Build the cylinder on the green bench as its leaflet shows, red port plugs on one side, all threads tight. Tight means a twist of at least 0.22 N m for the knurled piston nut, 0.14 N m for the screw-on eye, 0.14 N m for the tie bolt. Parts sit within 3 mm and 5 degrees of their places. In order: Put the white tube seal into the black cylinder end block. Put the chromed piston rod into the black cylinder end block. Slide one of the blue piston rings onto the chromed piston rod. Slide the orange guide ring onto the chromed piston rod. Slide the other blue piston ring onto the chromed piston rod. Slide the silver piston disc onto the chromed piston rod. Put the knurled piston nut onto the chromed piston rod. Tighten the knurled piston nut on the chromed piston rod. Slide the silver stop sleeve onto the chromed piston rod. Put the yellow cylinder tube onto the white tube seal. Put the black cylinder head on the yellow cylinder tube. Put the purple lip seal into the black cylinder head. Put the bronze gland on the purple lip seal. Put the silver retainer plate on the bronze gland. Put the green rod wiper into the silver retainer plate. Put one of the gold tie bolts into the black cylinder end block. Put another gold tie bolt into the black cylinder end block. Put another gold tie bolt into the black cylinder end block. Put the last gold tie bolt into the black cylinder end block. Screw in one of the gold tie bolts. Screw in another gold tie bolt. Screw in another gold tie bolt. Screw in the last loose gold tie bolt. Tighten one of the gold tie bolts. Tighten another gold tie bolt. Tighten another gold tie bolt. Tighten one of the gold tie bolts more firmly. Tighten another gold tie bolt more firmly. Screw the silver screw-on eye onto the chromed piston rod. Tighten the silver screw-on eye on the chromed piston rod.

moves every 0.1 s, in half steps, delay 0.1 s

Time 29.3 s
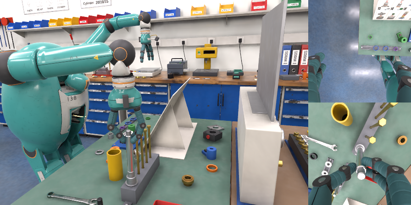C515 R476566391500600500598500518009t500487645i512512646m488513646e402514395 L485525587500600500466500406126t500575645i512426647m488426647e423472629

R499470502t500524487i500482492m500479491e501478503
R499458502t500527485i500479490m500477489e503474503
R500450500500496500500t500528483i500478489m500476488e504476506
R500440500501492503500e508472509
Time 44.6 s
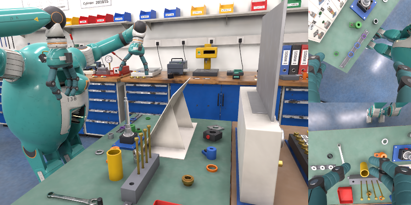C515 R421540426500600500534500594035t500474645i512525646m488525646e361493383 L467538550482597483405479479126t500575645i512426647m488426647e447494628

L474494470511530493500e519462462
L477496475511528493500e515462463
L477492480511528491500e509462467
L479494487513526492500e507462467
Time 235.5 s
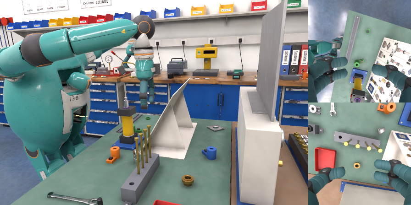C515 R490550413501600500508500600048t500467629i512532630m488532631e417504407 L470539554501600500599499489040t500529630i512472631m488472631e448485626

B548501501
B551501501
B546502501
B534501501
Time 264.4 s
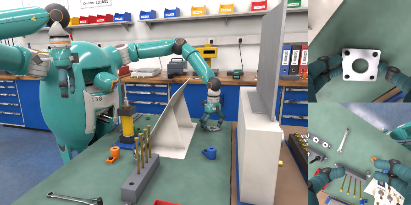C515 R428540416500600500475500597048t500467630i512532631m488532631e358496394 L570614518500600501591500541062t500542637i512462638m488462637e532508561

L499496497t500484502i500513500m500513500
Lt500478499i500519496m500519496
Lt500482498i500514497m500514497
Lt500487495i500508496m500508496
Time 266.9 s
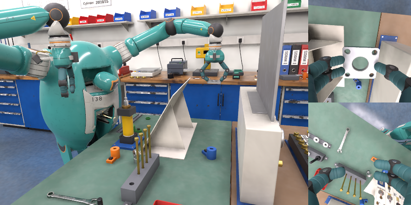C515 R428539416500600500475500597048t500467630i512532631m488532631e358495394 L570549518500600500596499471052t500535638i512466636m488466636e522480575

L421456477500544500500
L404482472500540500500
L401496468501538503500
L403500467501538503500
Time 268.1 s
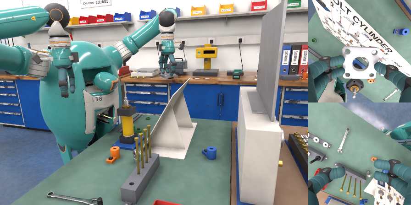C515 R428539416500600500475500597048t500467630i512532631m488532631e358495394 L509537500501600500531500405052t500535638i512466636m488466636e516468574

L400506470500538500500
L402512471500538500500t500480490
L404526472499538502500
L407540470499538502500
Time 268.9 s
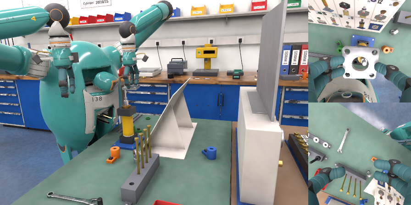C515 R428539416500600500475500597048t500467630i512532631m488532631e358496394 L468548487500600500475500403052t500535637i512466636m488466636e510463543

L484518497500508500500
hold
hold
hold
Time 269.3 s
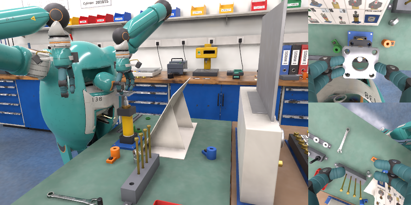C515 R428539416500600500475500597048t500467630i512532631m488532631e358496394 L463553486500600500467500406052t500535637i512466636m488466636e509464536

L500506500497500497500
L499514502494502494500
L499522504495502496500
L499526504
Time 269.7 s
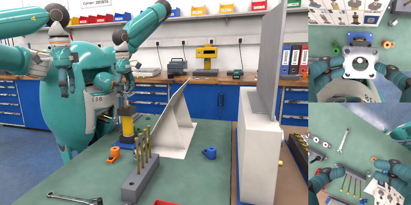C515 R428539416500600500475500597048t500467630i512532631m488532631e358496394 L463554486502600498467499406052t500535637i512466636m488466636e508463536

L500528500
L501528498
L500524500
L500520500
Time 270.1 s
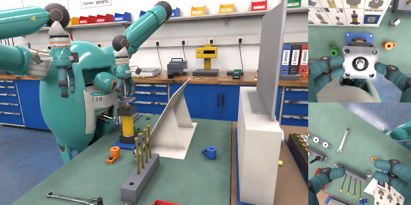C515 R428539416500600500475500597048t500467630i512532631m488532631e358496394 L463561486503600497466498406052t500535637i512466636m488466636e509466533

L500514500
L500512500
L500510500e496498494
L500508500
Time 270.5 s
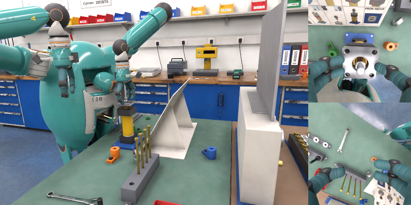C515 R428539416500600500475500597048t500467630i512532631m488532631e358496394 L463565486503600497466498406052t500535637i512466636m488466636e509467531

L500504500
hold
hold
hold
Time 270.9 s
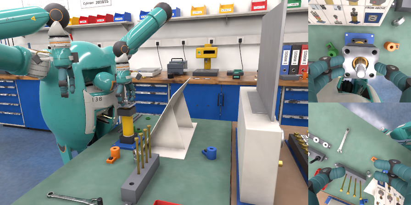C515 R428539416500600500475500597048t500467630i512532631m488532631e358496394 L463566486503600497466498406052t500535637i512466636m488466636e509467530

L500500500t500489496i500507498m500507498
Lt500501500i500501500m500501500
Lt500501501i500499502m500499502
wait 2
Lt500500501i500499501m500499501
hold
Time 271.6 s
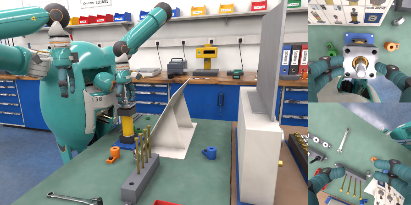C515 R428539416500600500475500597048t500467630i512532631m488532631e358496394 L463566486503600497466498406054t500536638i512464638m488464638e509467530

hold
L500488500t500501501
L504474499t500502501
L516464501t500502500m500499500
L532458505t500502499i500499500
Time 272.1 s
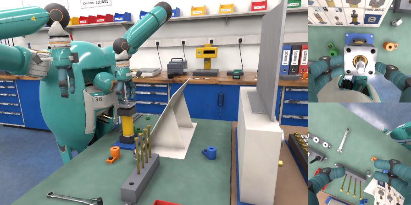C515 R428539416500600500475500597048t500467630i512532631m488532631e358496394 L464562486503600497466498406056t500537639i512464639m488464638e509466532

L551446505502502501500m500498501
L566436505t500501499i500498500
L574432506502502501500t500501499
L579432510502504501500e511498573
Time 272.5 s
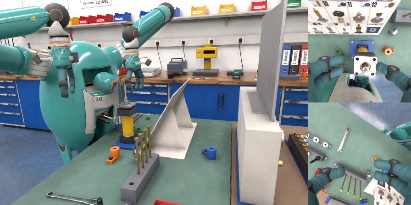C515 R428539416500600500475500597048t500467630i512532631m488532631e358496394 L476549487502600497465498406059t500538638i512463639m488462639e513465545

L581444528e511504580
L581460547500502500500e511512591
L582482564502504501500e513526591
L579492573e508530596
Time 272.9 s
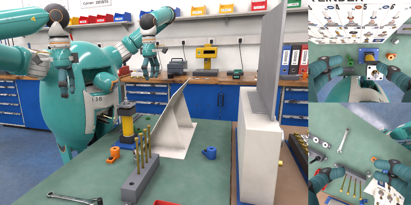C515 R428539416500600500475500597048t500467630i512532631m488532631e358496394 L494538495501600497463498407060t500539638i512462639m488462639e516467564

L575502578502502501500e502534594
L573500578502502501500e494532591
L570500579503502499500e489534583
L568498578503502499500e484534579
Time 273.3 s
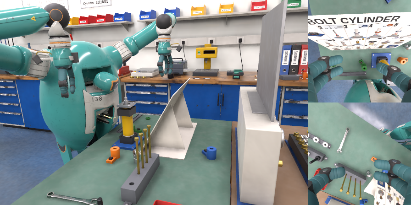C515 R428540416500600500475500597048t500467630i512532631m488532631e358496394 L511538512500600498461499408060t500539638i512462639m488462639e517474585

L566498573502502501500
L560502565502502501500
L548500552
L534500537503502499500
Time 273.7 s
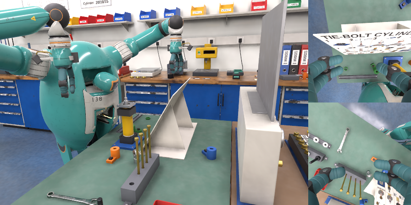C515 R428539416500600500475500597048t500467630i512532631m488532631e358496394 L525538528499600499460499408060t500539638i512462639m488462639e513482600

L517500518
L505500504
hold
hold
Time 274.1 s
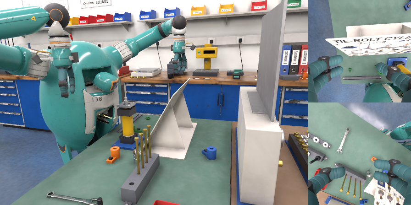C515 R428539416500600500475500597048t500467630i512532631m488532631e358496394 L528538531500600500459500409060t500539638i512462639m488462639e512484604

B499500501
B495496509
B487490524
B478483541
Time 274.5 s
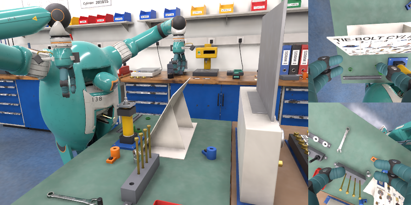C515 R429539416500600500473500596048t500467630i512532631m488532631e358496393 L527539534500600500461500408060t500539638i512462639m488462639e510483605

B471477554
B467474563
B466473565
B468474562
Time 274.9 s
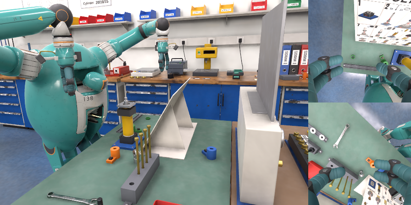C515 R428539421500600500457500590048t500467630i512532631m488532631e363496387 L505538554500600500477500403060t500539638i512462639m488462639e481483619

B472477554
B479483541
B487490524
B496497509
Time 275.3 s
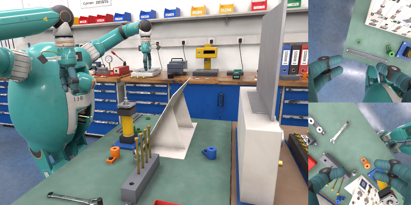C515 R428539424500600500444500583048t500467630i512532631m488532631e370496381 L484538567500600500492500400060t500539638i512462639m488462639e447484630

hold
hold
hold
hold
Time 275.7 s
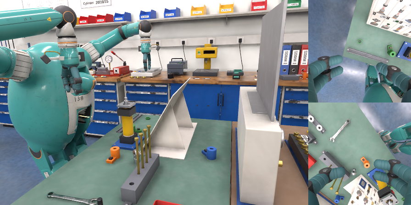C515 R430540425500600500444500583048t500467630i512532631m488532631e371496380 L485538568500600500493500400060t500539638i512462639m488462639e444484630

hold
hold
hold
hold
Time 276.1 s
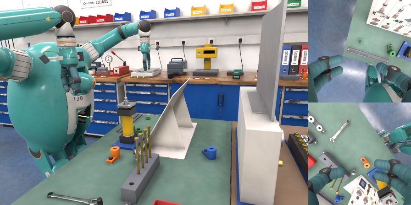C515 R429539425500600500444500583048t500467630i512532631m488532631e371496380 L484538568500600500493500400060t500539638i512462639m488462639e444483630

hold
L498526499500504500500t500497497i500506492m500506492
L497556501500506500500t500490493i500506496m500506496
L497578503500508500500t500493498i500504500m500504500
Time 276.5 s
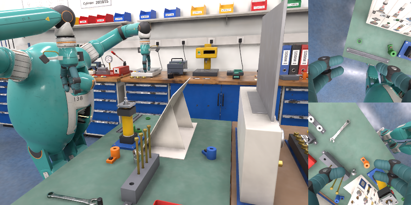C515 R429539425500600500444500583048t500467630i512532631m488532631e371496380 L484542568500600500491500400054t500537636i512466635m488466635e444484630

L497590503500512500500t500501499i500502497m500501496
L495594502500512500500t500496497i500503496m500502496
L494594504498512499500t500498495i500502495m500502495
L497594503498512499500t500499496i500502498m500503498
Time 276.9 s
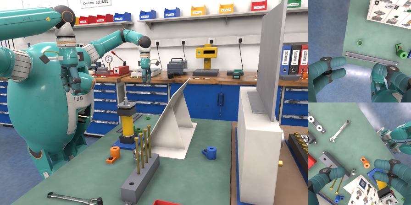C515 R429539425500600500444500583048t500467630i512532631m488532631e371496380 L483562568500600500483500402045t500531632i512470631m488469632e446488631

L497594503501512498500t500501499i500503500m500504500e523514489
L496596501501512498500t500500501m500503500e526512486
L494596500498512499500t500497500i500502500e529518482
L496590499498510499500t500497500
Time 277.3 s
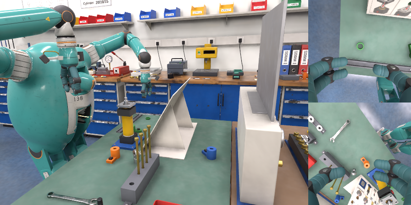C515 R429539425500600500444500583048t500467630i512532631m488532631e371496380 L482583569500600500473500404041t500531630i512472631m488472631e451492629

L498582499498508499500
L500564500500506500500
L502546501501504498500
L502524501
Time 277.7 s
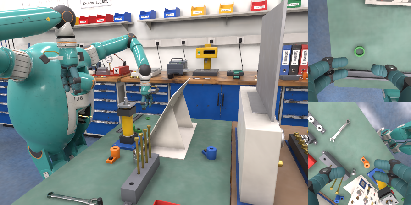C515 R429539425500600500444500583048t500467630i512532631m488532631e371496380 L482600569500600500468500405039t500528629i512473631m488472631e458497624

hold
hold
L502518501
L504536499
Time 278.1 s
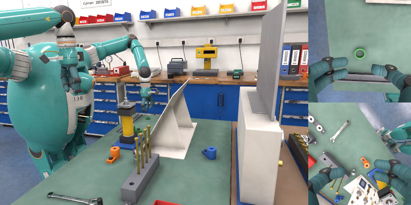C515 R429539425500600500444500583048t500467630i512532631m488532631e371495380 L482602569501600500467500405038t500528629i512473631m488472631e459498624

L505540498
L505536498
L501530498e516510484
L501524498
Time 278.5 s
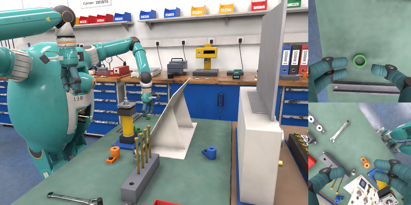C515 R429539425500600500444500583048t500467630i512532631m488532631e371496380 L483611568500600500467500405038t500528629i512473631m488472631e463502621

L501518498
L502512501
hold
L500502500
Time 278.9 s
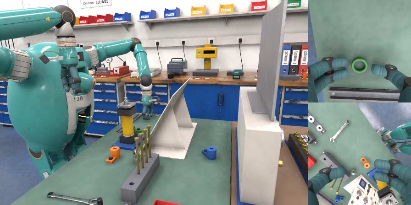C515 R429539425500600500444500583048t500467630i512532631m488532631e371496380 L483614568500600500467500405038t500528629i512473631m488472631e465504619

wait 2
Lt500497500i500504500m500504500
Lt500496500i500505500m500505500
Lt500496500i500505500m500505500
Lt500497500i500505500m500505500
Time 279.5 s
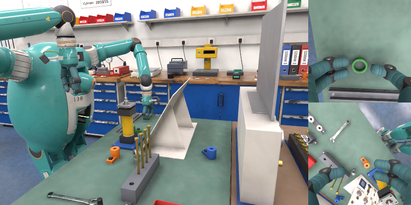C515 R429539425500600500444500583048t500467630i512532631m488532631e371496380 L483614568501600500467500405034t500526630i512475631m488475631e465504619

Lt500497500i500505500m500505500
Li500505500m500505500
Lt500497500i500505500m500505500
Lt500496500i500505500m500505500
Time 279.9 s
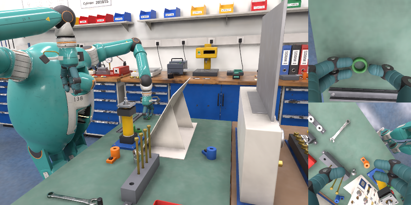C515 R429539425500600500444500583048t500467630i512532631m488532631e371496380 L483614568501600500467500405025t500523630i512481630m488481631e465504619

Lt500496500i500505500m500505500
L500502500t500499499i500501499m500501499
Lt500497497i500503498m500503498
Lt500494496i500504497m500505497
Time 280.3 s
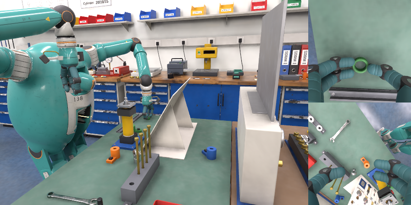C515 R429539425500600500444500583048t500467630i512532631m488532631e371496380 L483614568501600500467500405021t500522631i512484631m488483632e465504619

hold
Lt500492497i500506498m500506498
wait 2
L502494501t500492496m500507497
L502486501
L500480500
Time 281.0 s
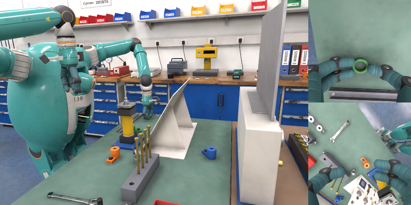C515 R429539425500600500444500583048t500467630i512532631m488532631e371496380 L483614568500600500467500405021t500522630i512484631m488483631e465504619

L498476499
L498470489
L493462477499502502500
L489452458499504502500
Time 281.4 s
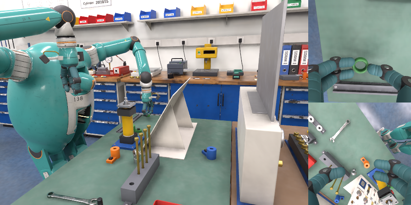C515 R429539425500600500444500583048t500467630i512532631m488532631e371496380 L483609567501600500467500405021t500522630i512484631m488483631e463501620

L484444442500506500500
L482440435502508501500e518472466
L481436430500508500500e518466460
L480436428500506500500
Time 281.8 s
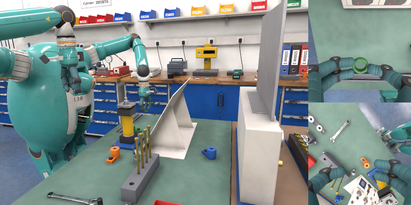C515 R429539425500600500444500583048t500467630i512532631m488532631e371496380 L480597556500600500463500407021t500522630i512484631m488483631e465496616

L478438427500506500500
L478436429499508502500
L477434431499508502500
L478434429500506500500
